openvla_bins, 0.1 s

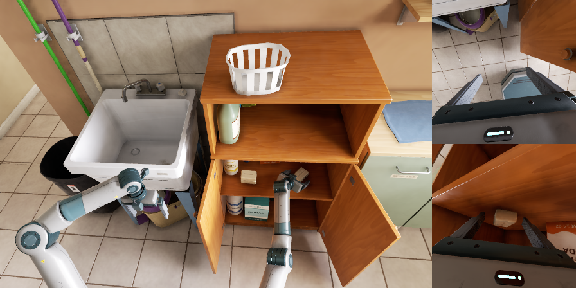R 475 189 1576, 57 -10 82, -76 -46 47, 108. L -275 293 1142, 8 64 76, 99 2 -13, 128. Camera 1385, -9 -64 -76

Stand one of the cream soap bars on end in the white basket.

127 128 128 128 131 132 189 128 128 128 128 128 128 255
